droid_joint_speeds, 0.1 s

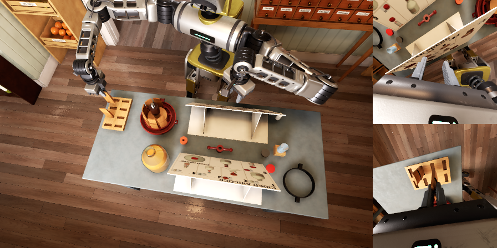R joints 104 61 -110 88 -83 82 -85, 476 -364 1021, 0 0 -100, -93 -36 0, 8. L joints 108 65 -71 131 120 -111 51, 280 235 1182, 0 1 -100, -38 -93 -1, 40. Torso joints 477. Base. Camera 716 323 1922, -30 -24 -92, -50 86 -7

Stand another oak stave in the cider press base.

[0.06, 0.16, 0.04, 0.83, -0.09, 0.02, 0.68, 1.00, 0.00, 0.00, 0.00, 0.00, 0.00, 0.00, 0.00, 0.64, 0.000, 0.000, 0.000, 0.00]
